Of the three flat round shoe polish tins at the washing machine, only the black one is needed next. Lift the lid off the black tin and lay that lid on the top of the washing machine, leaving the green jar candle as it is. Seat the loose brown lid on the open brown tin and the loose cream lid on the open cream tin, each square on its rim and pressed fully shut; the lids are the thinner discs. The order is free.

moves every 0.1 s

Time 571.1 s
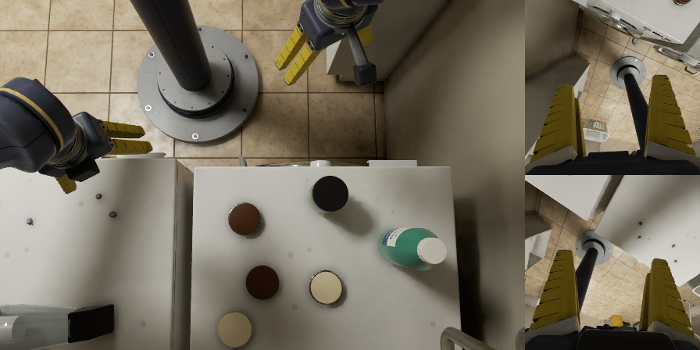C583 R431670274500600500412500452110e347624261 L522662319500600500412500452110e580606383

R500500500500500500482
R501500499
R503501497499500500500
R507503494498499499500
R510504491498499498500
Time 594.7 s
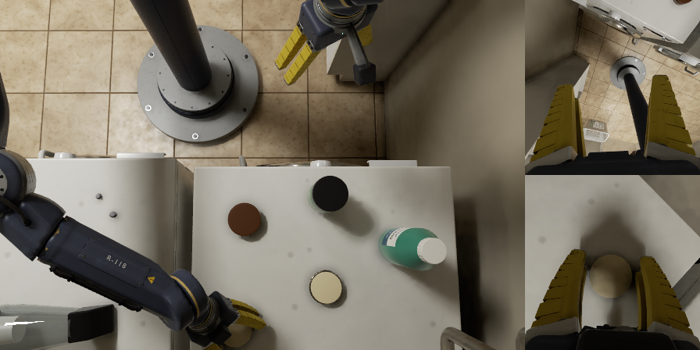C583 R486730188542579455426500432083e397652262 L522662319500600500412500452110e580606383

R500502500500500500490
R500502500500500500490
R500502500500500500490
hold
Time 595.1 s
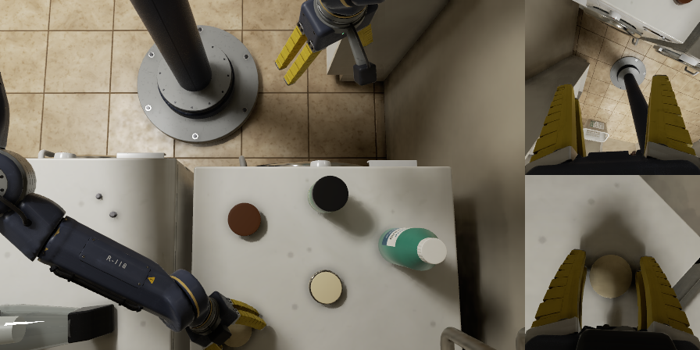C583 R486730188542579455426500432083e397652262 L522662319500600500412500452110e580606383

hold
R500502499500500500490
R501503500500500500460
R501503500500500500490
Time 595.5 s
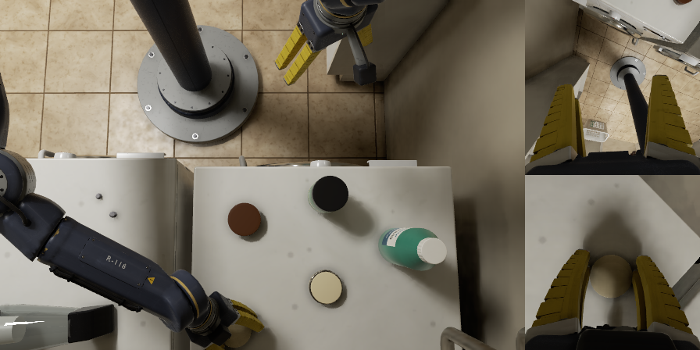C583 R486730188542579455426500432072e397652262 L522662319500600500412500452110e580606383

R500503500500500500490
R500503500500500500490
hold
hold
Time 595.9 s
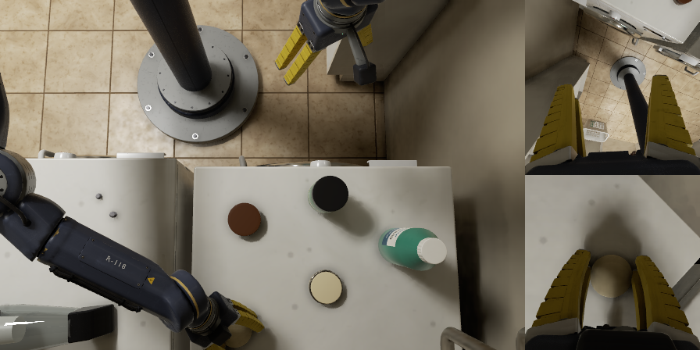C583 R486730188542579455426500432070e397652262 L522662319500600500412500452110e580606383

hold
hold
R500501500
R500498501
R501492502
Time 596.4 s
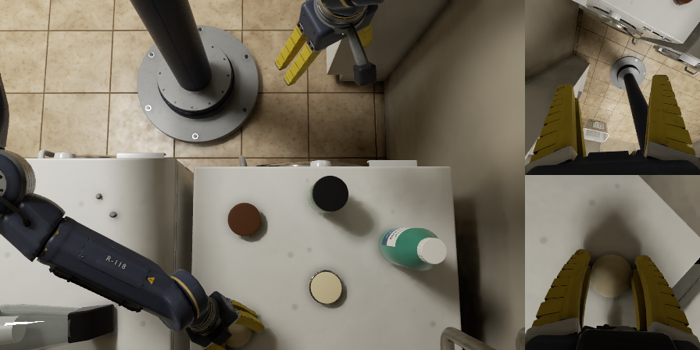C583 R486729189542579455426500432070e396651262 L522662319500600500412500452110e580606383

R503486502
R509484504
R514486507
R520488509
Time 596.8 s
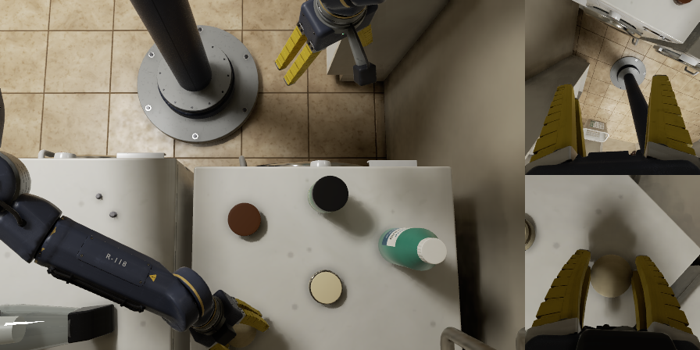C583 R490723190542579455426500432070e397647261 L522662319500600500412500452110e580606383

R524490510
R527495511
R529497512
R530498512
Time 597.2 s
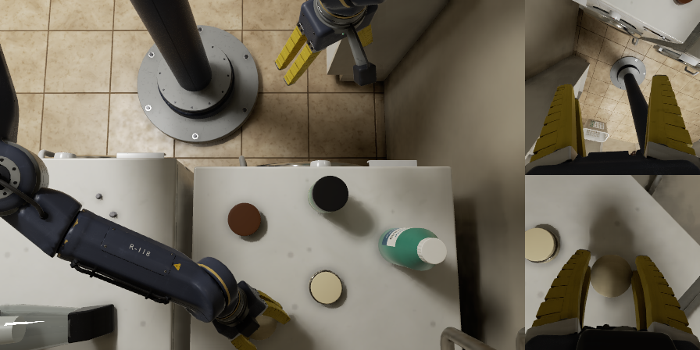C583 R501720195542579455426500432070e406646263 L522662319500600500412500452110e580606383

R531498512
R531499513
R531500514
R530501514
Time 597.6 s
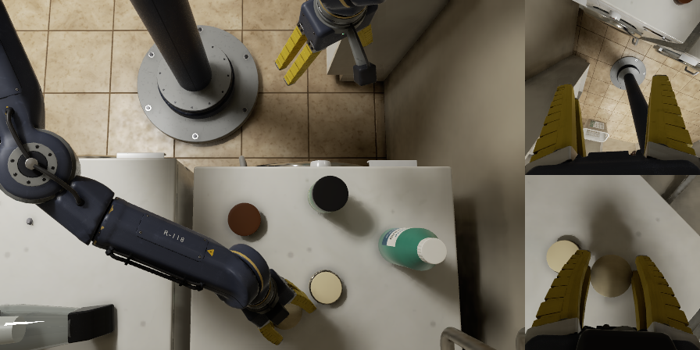C583 R513720200542579455426500432070e418646268 L522662319500600500412500452110e580606383

R529502513
R527503513
R526503513
R522502511
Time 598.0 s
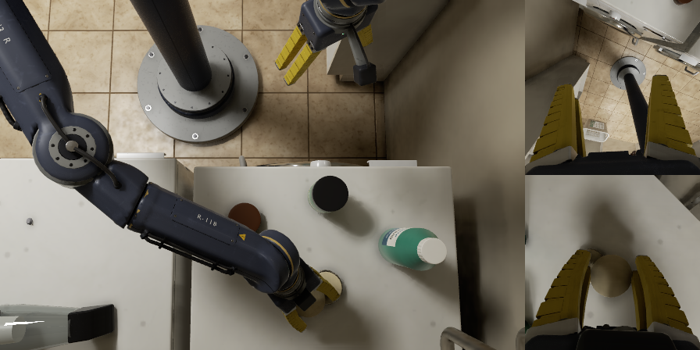C583 R527721207542579455426500432070e430649274 L522662319500600500412500452110e580606383

R519502509
R517502508
R515501507
R511501505
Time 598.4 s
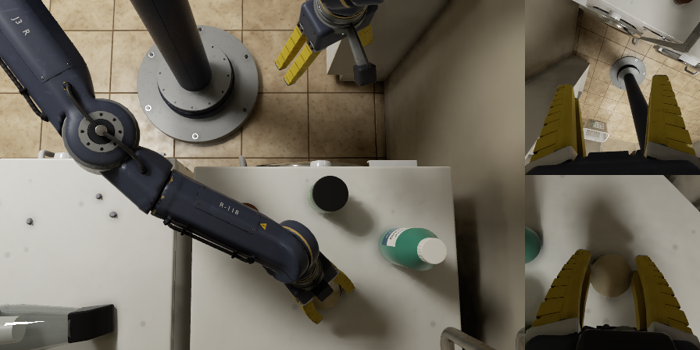C583 R534722211542579455426500432070e438650280 L522662319500600500412500452110e580606383

R507501503
R503501502
R501500501
hold
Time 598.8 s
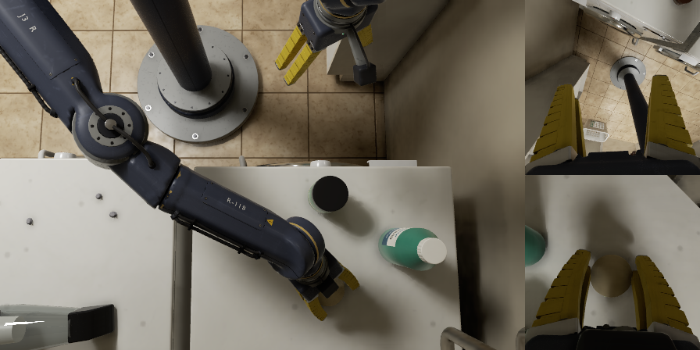C583 R536722212542579455426500432070e440651282 L522662319500600500412500452110e580606383

hold
R500501500
R500502500
R500504500
R500505499
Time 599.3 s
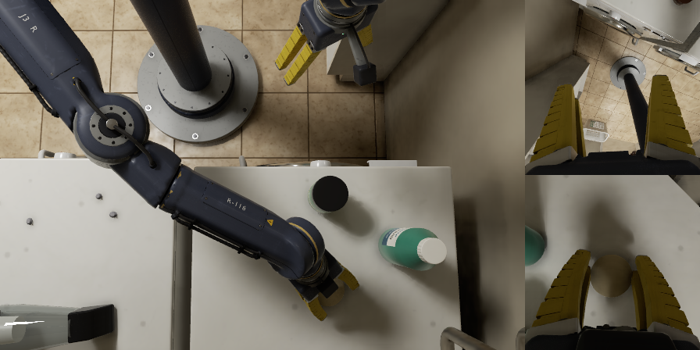C583 R536723212542579455426500432070e441652282 L522662319500600500412500452110e580606383

R500506499
R501506499
R501506500
R500506500
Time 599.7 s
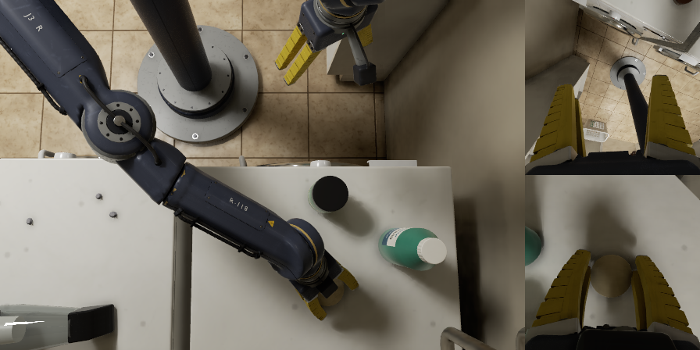C583 R536725212542579455426500432070e443654284 L522662319500600500412500452110e580606383

R500505500
R500503500
hold
hold
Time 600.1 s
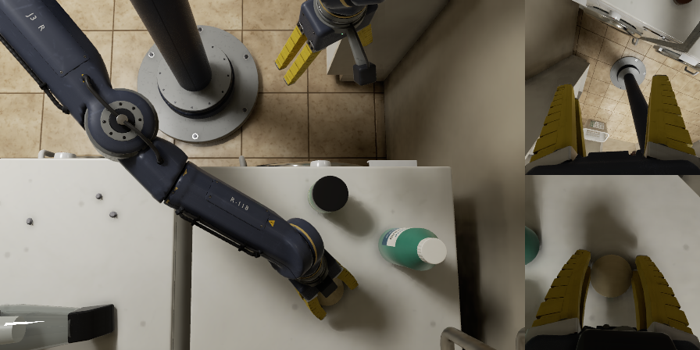C583 R536726212542579455426500432070e443655285 L522662319500600500412500452110e580606383

R500504500
R500505501
R500507501
R500509501
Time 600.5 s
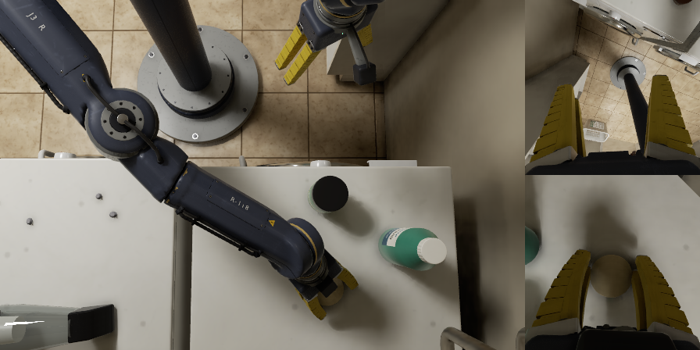C583 R536726212542579455426500432070e443655285 L522662319500600500412500452110e580606383

R500510501
R500510501
hold
hold
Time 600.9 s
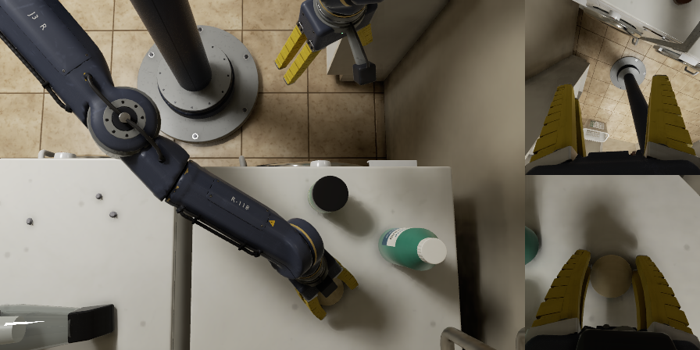C583 R536727212542579455427500432071e444655286 L522662319500600500412500452110e580606383

hold
R499509501
R499508501
R500505501
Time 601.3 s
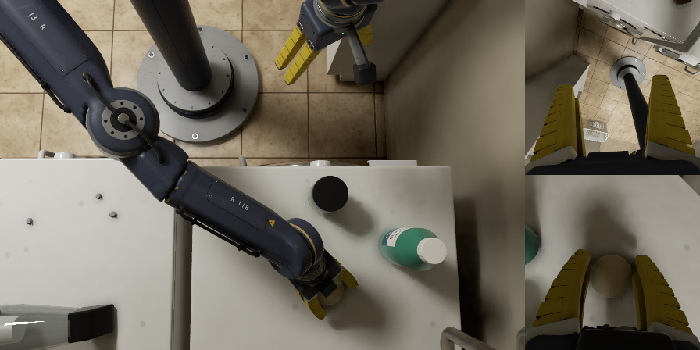C583 R536727212542579455427500432071e444655285 L522662319500600500412500452110e580606383

R500502501
R500500501
R500498501
R500497500
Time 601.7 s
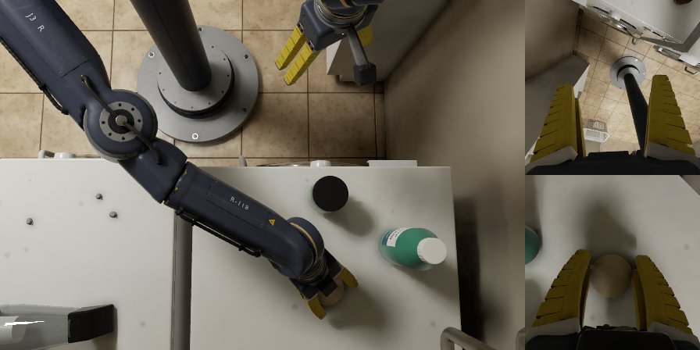C583 R536726212542579455426500432070e443654284 L522662319500600500412500452110e580606383

R500496499
hold
hold
hold
R500501500
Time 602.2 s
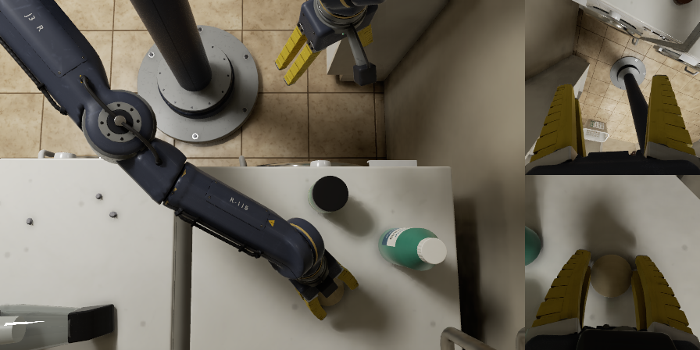C583 R536725212542579455426500432070e443654284 L522662319500600500412500452110e580606383

hold
R500502500
R500503500
hold
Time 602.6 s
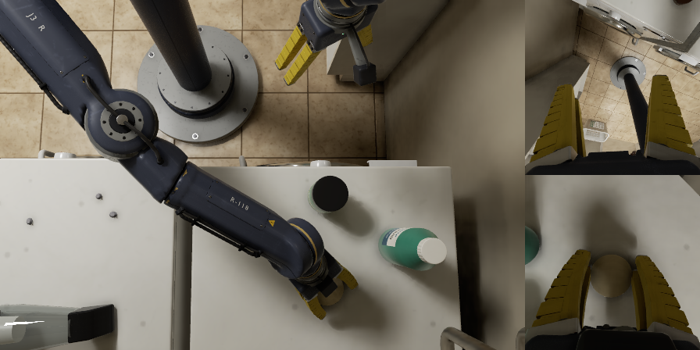C583 R536726212542579455426500432070e443655285 L522662319500600500412500452110e580606383

R499501500
hold
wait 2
R500501500500500500520
hold
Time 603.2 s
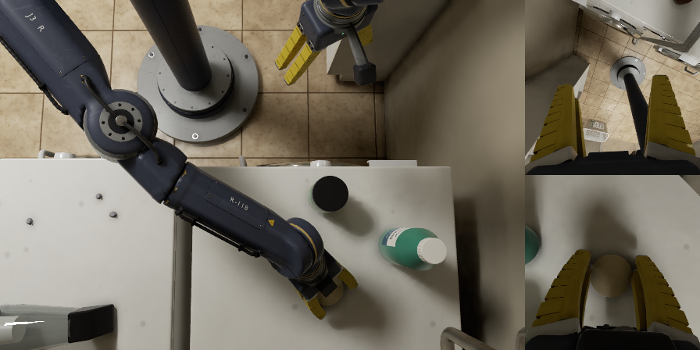C583 R536726212542579455426500432070e443655284 L522662319500600500412500452110e580606383

hold
hold
hold
hold
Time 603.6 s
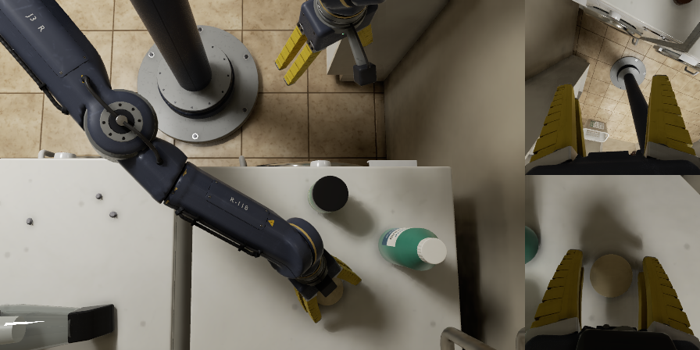C583 R536727212542579455426500432091e443655285 L522662319500600500412500452110e580606383

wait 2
R500499500 L500500500500500500478
R500498500 L500501499
R499496501 L501501497499500500500
R499494502 L501501496499501500500
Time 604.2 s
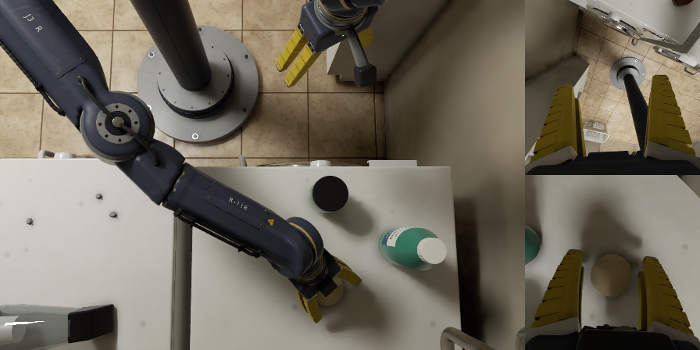C583 R536725212542579455426500432091e442654284 L523662318500600499412500452107e580606383

R498492502501502498500 L502502495498501499500
R497489503503504496500 L503503494498501499500
R496486504505506494500 L503503493498501499500
R496484505506508492500 L504503492497502499500
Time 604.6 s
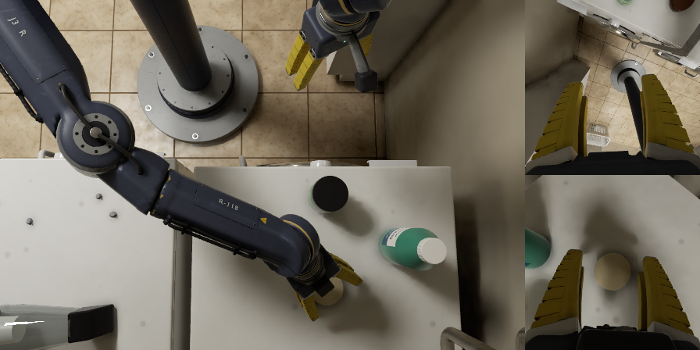C583 R535720214544578455422509438091e436649278 L524664315501600496411499454088e580607382

R494484506506509490500e475492483 L504504490497502499500
R493484506506510489500 L505505488497502499500
R493485506507509489500 L504506486496502499500
R494485507507509490500 L505506486495502499500
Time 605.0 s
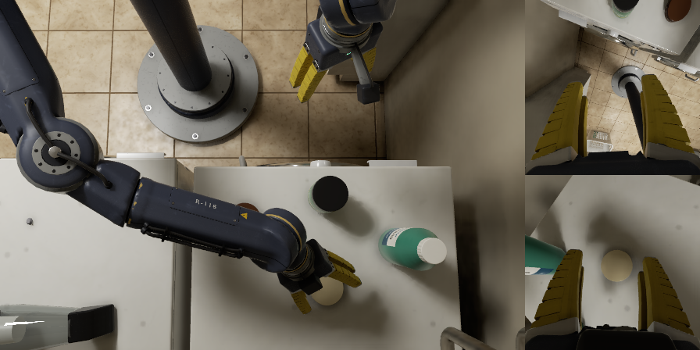C583 R532713216549575456417527452091e425646271 L526666310502600491410498457088e580608381

R493486507508509490500 L504506486496502499500
R493487507508509489500 L504507485496502498500
R492488508508509489500 L503507485496502498500
R492490511507508489500 L503507487495503499500
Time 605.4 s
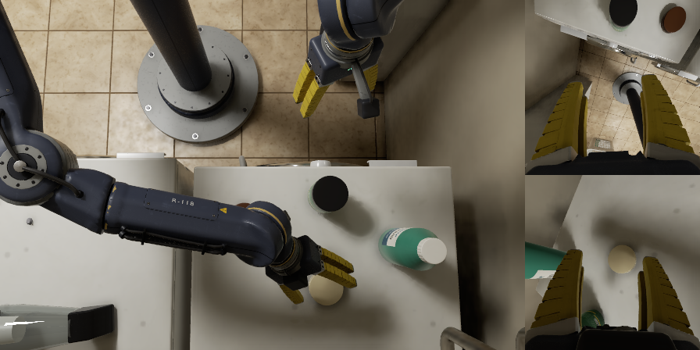C583 R528707220555572457417545468091e416645267 L527669303504599485408498460088e579610379

R491490511508508489500 L504507487495503499500
R490490511508508489500 L504508486496502499500
R490491511509508489500 L503508486496502499500
R491493513509508488500 L503507486495502499500
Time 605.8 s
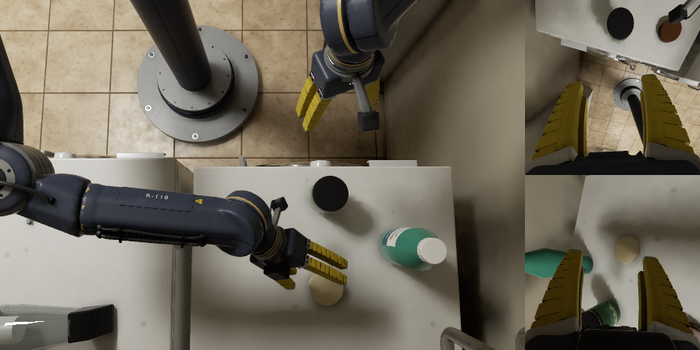C583 R524703225561567459422561485091e405647263 L529672298505598479407497464088e579613378

R492493513509507488500 L504506487495502498500
R492494512509507489500 L503507487496502498500
R491494512509507489500 L502507487496503499500
R490495513510506489500 L503507486496503499500
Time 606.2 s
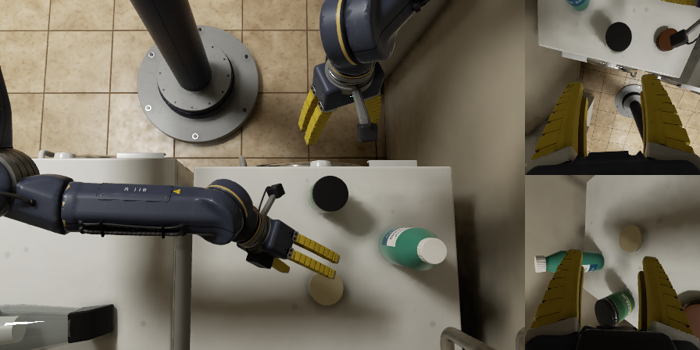C583 R520700230568562461433574503091e396653263 L531675292506596473406497467088e579616377

R489495513511506489500 L503507487496502499500
R490497513511506489500 L502508487495502499500
R491498514511506489500 L502508488495502498500
R491498514511506488500 L502508488496502498500
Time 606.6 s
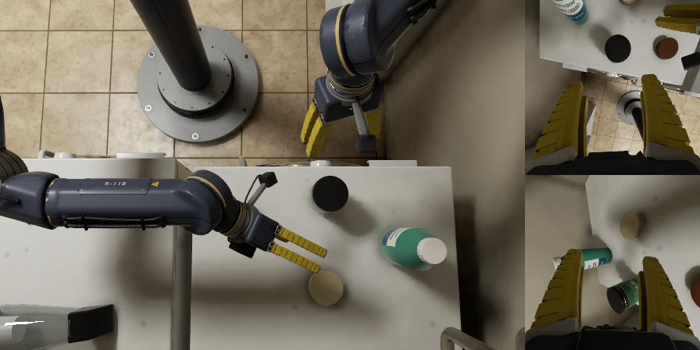C583 R516699235573558464445581520091e387661263 L532678287507594467405497470088e579619376

R491499514511506488500 L501508487496502499500
R491500515512506489500 L502509488496502499500
R492499516512505489500 L502509488495503499500
R493500515512504489500 L501509487495503499500
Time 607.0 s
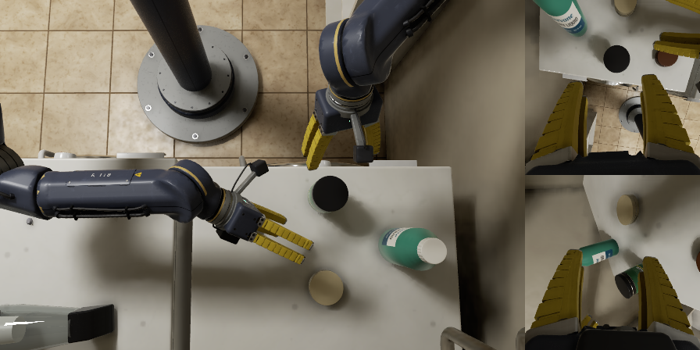C583 R511698243580551467464583541091e379672267 L532682281507592460403497474088e578622374

R494501516513504489500 L502509488496502499500
R495502517513504489500 L502509488496502498500
R495503517513504489500 L501509488495502498500
R495504516514504489500 L501511487495502499500
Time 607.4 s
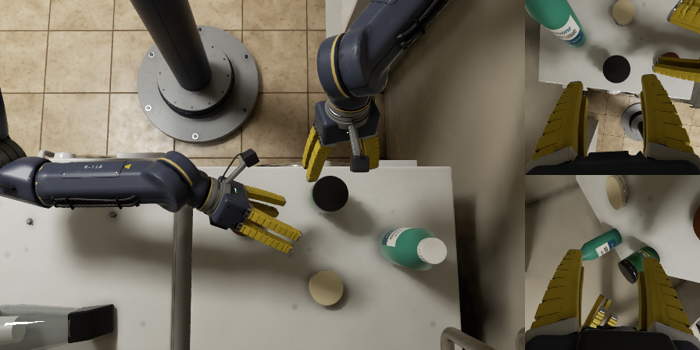C583 R509699249585545471478579558091e374682272 L533686276508589455403498477088e578626373

R496505516514503490500 L501511488496503499500
R497505516514503490500 L500511489496503499500
R498506516514503490500 L500510490496502499500e499514498
R500509516515502490500 L501509489495502499500
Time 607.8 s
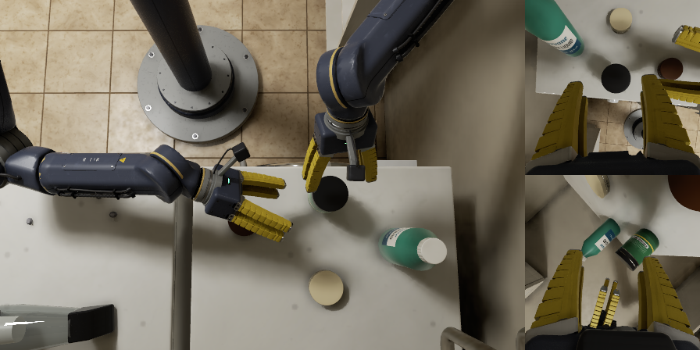C583 R508702257590537477493564576091e370693279 L533691270508586449402498482088e577631372

R503509515515502490500 L500510489495502499500
R504510513515502490500 L499510488496502498500
R506511511516501490500 L500510489496502498500
R508511510516500491500 L500509491496502499500
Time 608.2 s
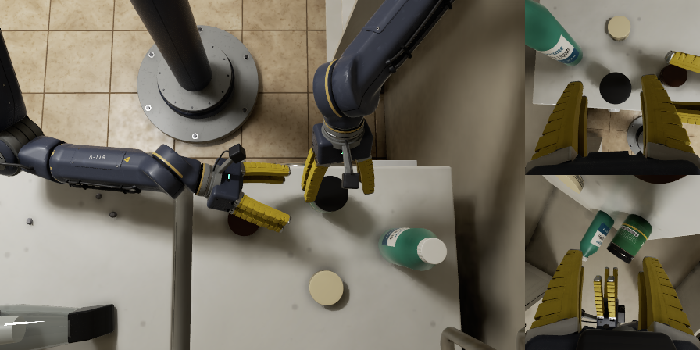C583 R510706262594529483503544590091e370703287 L533696265508582444401499485088e576636370

R511511509516500491500 L500509492496502499500
R512511506516500491500 L500508492497502499500
R511510503517500491500 L500507493497502499500
R510508502517500492500 L500506495
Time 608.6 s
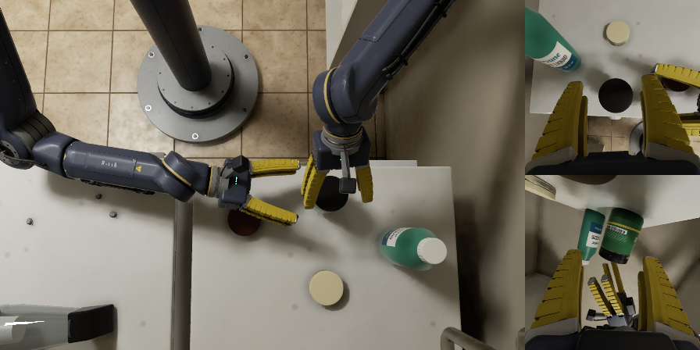C583 R515711265597520490507519598091e373707291 L533699262507580440401500488088e575640370

R508506501515499493500 L499505497498501500500
R507503500513499494500 L499504497
R505502500509499496500e502493493 L500503499
R503501501505500498500e502494495 L500501499
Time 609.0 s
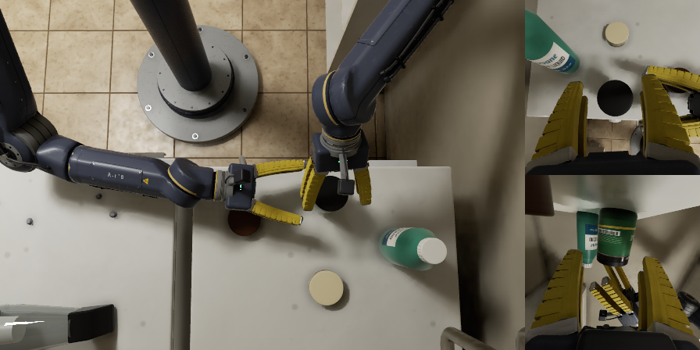C583 R517712265599514494506501600091e375705289 L533700261507579439401500488088e575641369

Re501497497
hold
R500501500
hold
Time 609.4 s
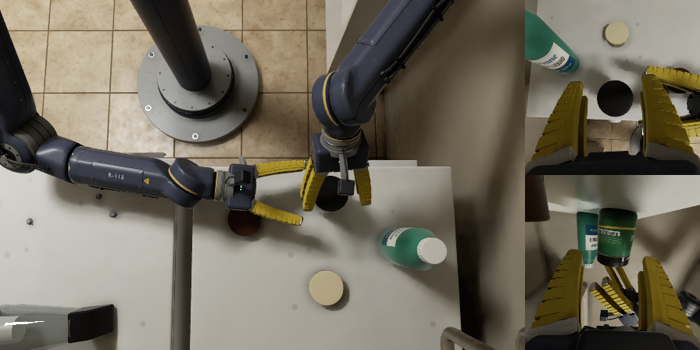C583 R517712265599514493507500600091e375705289 L533701261507579439401500488088e575642369

L500501500
R502501500 L499501500499501500500
R503502501 L499502500499502500500
R506504501500499500500 L499504499500503500500
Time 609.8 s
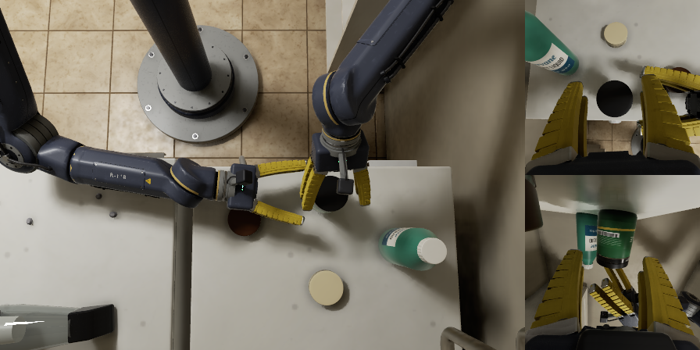C583 R518713265599514493507500600091e376705289 L533701261506578438400500490088e575642370

R508506500 L498506499500504500500
R511506499 L499507499500505500500
R513505501 L500508499500505500500
R513505500 L499508499500505500500
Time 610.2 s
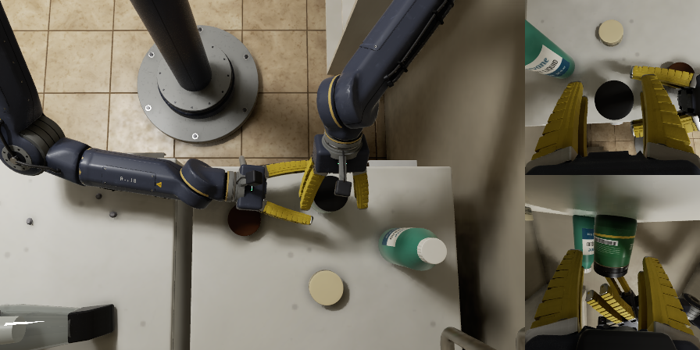C583 R523715265599514494506500600091e380703287 L533704261502579438400500496088e575644370

R513504499 L498508499500505500500
R513502499 L499507499500505500500
R512502500 L500506500500505500500
R508502499e509503504 L500505500
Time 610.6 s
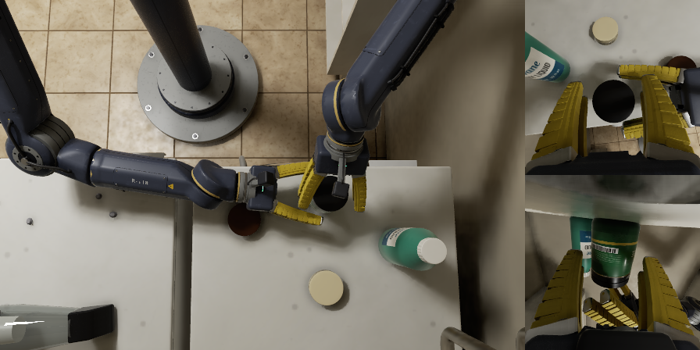C583 R529717265599514494506500600091e386702287 L532707260497579438400500505088e575645371

R505500499e506503503 L500503500500502500500
Re502501501 L500502500
hold
R500501500
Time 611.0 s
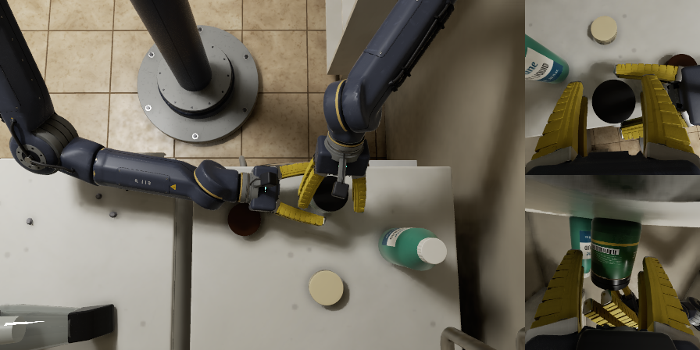C583 R530716265599514494506500600091e387703288 L532708260496579438400500506088e575646371

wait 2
L500500500500500500460
L500500500500500500460
L500500500500500500460
hold
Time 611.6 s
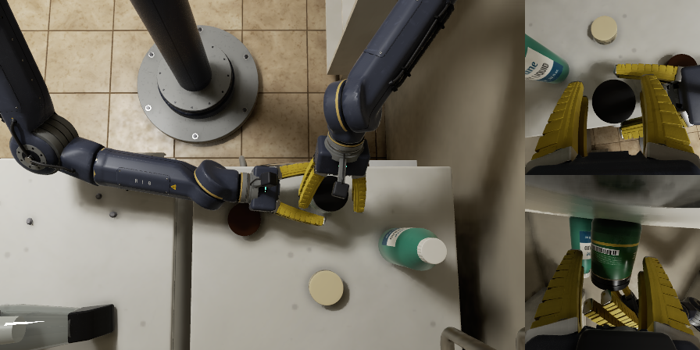C583 R530717265599514494506500600091e387703288 L532708260496579438400500506083e575646371

L500500500500500500460
L500500500500500500460
L500500500500500500490
L500500500500500500490
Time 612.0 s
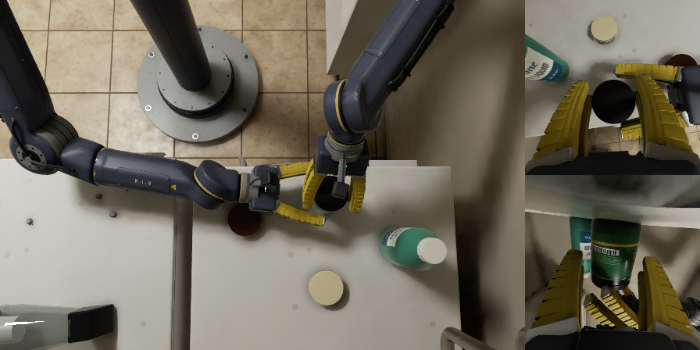C583 R530717265599514494506500600091e387703288 L532708260496579438400500506072e575646371

L500500500500500500490
hold
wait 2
L500498500
L500497500
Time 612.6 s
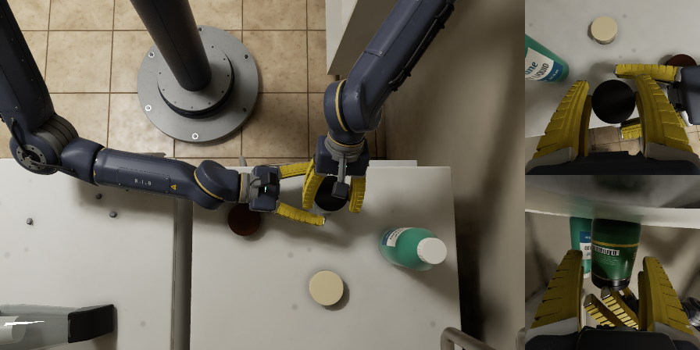C583 R530717265599514494506500600091e387703288 L532708260496579438400500506072e575646371

L498497501
L496497501
L493498501
L491499501
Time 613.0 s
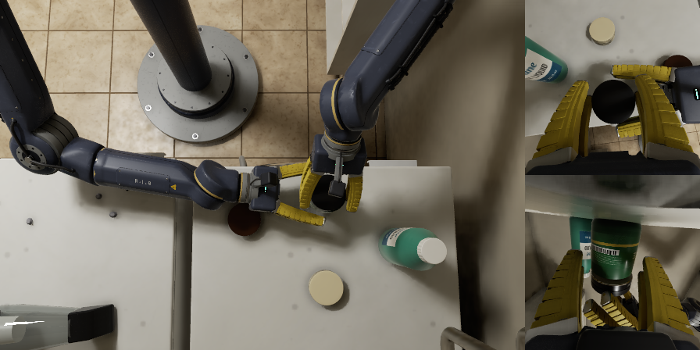C583 R530717265599514494506500600091e387703288 L530707261496579438400500506072e575645371

L492500501
L495500500
L497501500
hold
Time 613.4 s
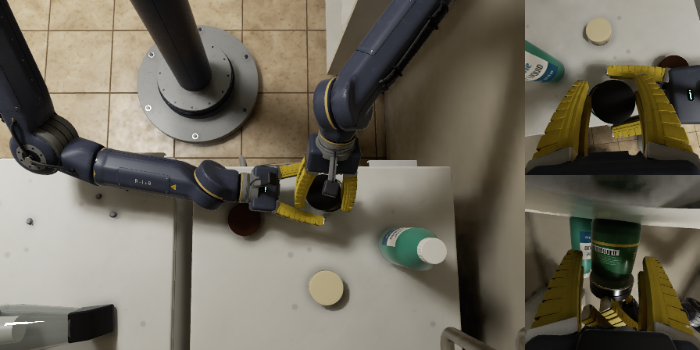C583 R530717265599514494506500600091e387703288 L528707261496579438400500506072e574645370

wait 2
R500500500500500500460
R500500500500500500460
R500500500500500500460
hold
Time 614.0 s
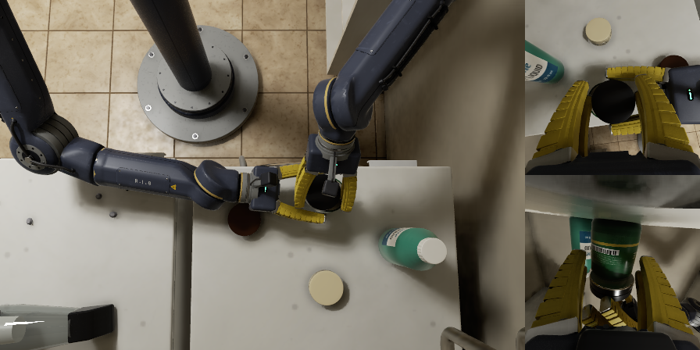C583 R530717265599514494506500600076e387703288 L528707261496579438400500506072e574645370

R500500500500500500460
R500500499500500500460
R500498500500500500490
R500498499500500500490 L500502501
